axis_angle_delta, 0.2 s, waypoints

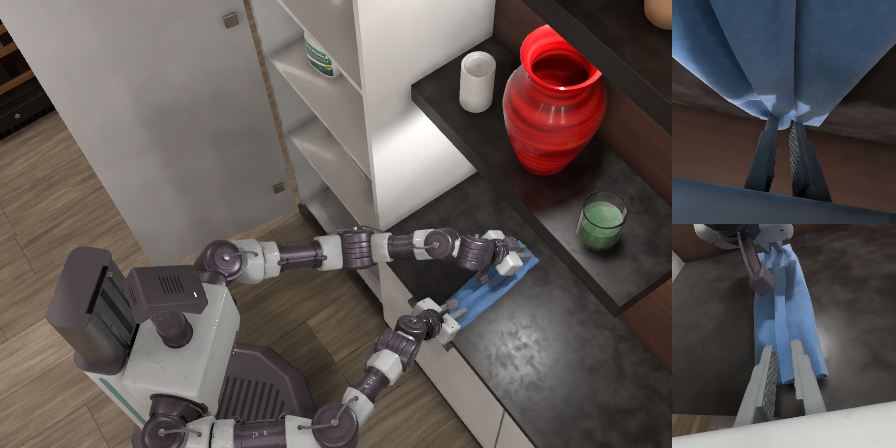R 639 284 20, 47 65 -60, 81 -59 0, 18. L 785 461 19, 58 44 -68, -60 80 0, 16. Camera 685 -598 2037, -17 46 -87, 98 19 -9

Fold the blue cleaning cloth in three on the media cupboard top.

right position: -0.5 0.2 0.2; rotation: -0.02 -0.02 1.00 0.1; gripper: 2.8
left position: -0.4 0.4 0.2; rotation: -0.68 0.73 0.09 0.1; gripper: 2.9
